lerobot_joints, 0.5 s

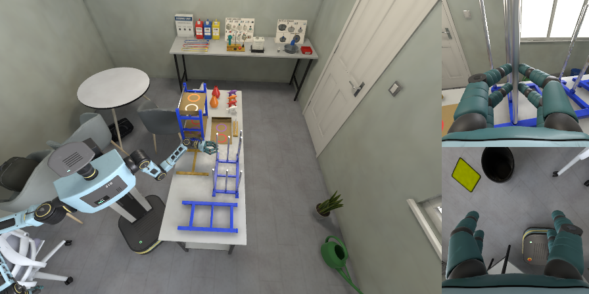R joints 87 119 -113 115 -110 62 2, 252 -559 -6, 8 -15 -99, -100 0 -8, 112, tips 19 -66 131, 19 66 131, -19 66 131, -19 -66 131. L joints -5 6 94 107 81 -61 28, 213 707 173, 83 56 -1, 56 -83 0, 6, tips 19 11 131, 19 -12 131, -19 -11 131, -19 12 131. Torso joints 655. Base. Camera 831 181 1262, -44 41 -80, 67 74 1
{"right_j1.pos": 86.9, "right_j2.pos": 119.3, "right_j3.pos": -112.9, "right_j4.pos": 115.2, "right_j5.pos": -109.6, "right_j6.pos": 61.6, "right_j7.pos": 2.4, "right_grip.pos": 100, "right_thumb_x.pos": 18.6, "right_thumb_y.pos": -65.9, "right_thumb_z.pos": 131.1, "right_index_x.pos": 18.6, "right_index_y.pos": 65.9, "right_index_z.pos": 131.1, "right_middle_x.pos": -18.6, "right_middle_y.pos": 65.8, "right_middle_z.pos": 131.2, "right_ring_x.pos": -18.6, "right_ring_y.pos": -65.7, "right_ring_z.pos": 131.2, "left_j1.pos": -5.5, "left_j2.pos": 6.3, "left_j3.pos": 94.1, "left_j4.pos": 107.5, "left_j5.pos": 80.8, "left_j6.pos": -60.9, "left_j7.pos": 28.0, "left_grip.pos": 6, "left_thumb_x.pos": 18.6, "left_thumb_y.pos": 11.0, "left_thumb_z.pos": 131.2, "left_index_x.pos": 18.6, "left_index_y.pos": -11.6, "left_index_z.pos": 131.2, "left_middle_x.pos": -18.6, "left_middle_y.pos": -11.4, "left_middle_z.pos": 130.8, "left_ring_x.pos": -18.6, "left_ring_y.pos": 11.6, "left_ring_z.pos": 130.7, "t1.pos": 655.2, "forward.pos": 0.0, "left.pos": 0.0, "turn_left.pos": 0.0}

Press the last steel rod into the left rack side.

{"right_j1.pos": 86.9, "right_j2.pos": 119.3, "right_j3.pos": -112.9, "right_j4.pos": 115.2, "right_j5.pos": -109.6, "right_j6.pos": 61.6, "right_j7.pos": 2.4, "right_grip.pos": 100, "right_thumb_x.pos": 18.6, "right_thumb_y.pos": -65.9, "right_thumb_z.pos": 131.1, "right_index_x.pos": 18.6, "right_index_y.pos": 65.9, "right_index_z.pos": 131.1, "right_middle_x.pos": -18.6, "right_middle_y.pos": 65.8, "right_middle_z.pos": 131.2, "right_ring_x.pos": -18.6, "right_ring_y.pos": -65.7, "right_ring_z.pos": 131.2, "left_j1.pos": -5.1, "left_j2.pos": 6.1, "left_j3.pos": 93.9, "left_j4.pos": 106.8, "left_j5.pos": 80.9, "left_j6.pos": -60.4, "left_j7.pos": 27.0, "left_grip.pos": 0, "left_thumb_x.pos": 18.6, "left_thumb_y.pos": 1.0, "left_thumb_z.pos": 127.2, "left_index_x.pos": 18.6, "left_index_y.pos": 3.5, "left_index_z.pos": 124.4, "left_middle_x.pos": -18.6, "left_middle_y.pos": 1.9, "left_middle_z.pos": 124.8, "left_ring_x.pos": -18.6, "left_ring_y.pos": -2.3, "left_ring_z.pos": 124.9, "t1.pos": 655.2, "forward.pos": 0.0, "left.pos": 0.0, "turn_left.pos": 0.0}
